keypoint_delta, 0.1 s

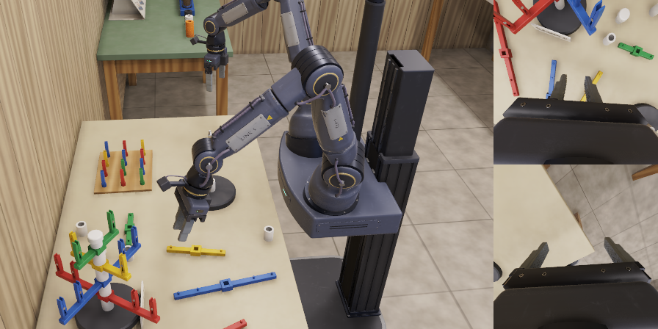R -87 918 1796, 0 100 0, 34 0 94, 110. L -136 917 978, -30 95 -11, -37 -1 93, 34. Base. Camera 1071, 2 59 81, 100 -3 0

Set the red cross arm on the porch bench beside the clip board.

R500500500 L515516443505503497511503500
